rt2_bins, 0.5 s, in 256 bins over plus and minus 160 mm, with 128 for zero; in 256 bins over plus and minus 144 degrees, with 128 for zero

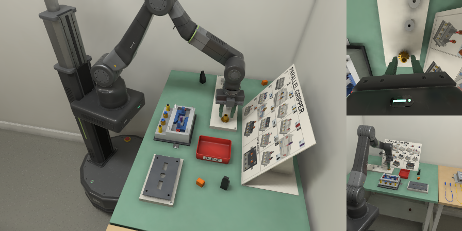R 628 66 54, 0 0 -100, 93 36 0, 37. Base. Camera 773 -735 774, -33 65 -68, 89 45 -1

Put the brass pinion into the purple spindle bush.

0 128 128 122 128 128 128 169 128 128 128
